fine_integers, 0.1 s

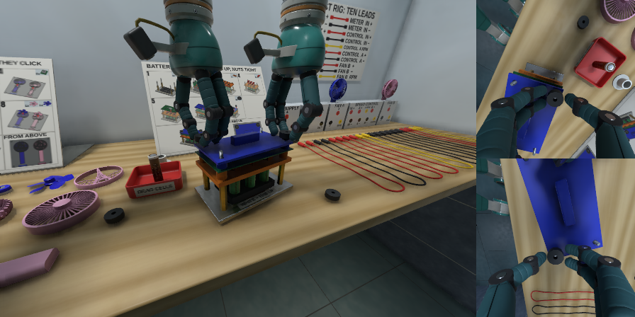R 468 -127 126, 0 0 -100, 96 27 0, 27, tips 0 -23 145, 12 22 146, -12 21 146. L 464 26 124, 0 0 -100, 72 69 0, 27, tips 0 23 145, 12 -21 146, -12 -22 146. Head -6 25. Camera 195 -9 201, 90 -9 -42, -10 -99 0
46768,-12695,12600,-19015,-24960,-6,2742,0,-2265,14529,1151,2225,14633,-1152,2148,14622,46368,2573,12440,-12357,-28881,-38,2701,0,2257,14504,1151,-2121,14607,-1152,-2187,14635,-1037,4360

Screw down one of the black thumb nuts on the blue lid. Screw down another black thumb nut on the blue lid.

46767,-12699,12500,-11907,-29031,9,1977,0,-1865,14529,1151,1825,14633,-1152,1748,14622,46363,2546,12444,-4460,-31089,-36,1970,0,1857,14504,1151,-1721,14607,-1152,-1787,14635,-1037,4360
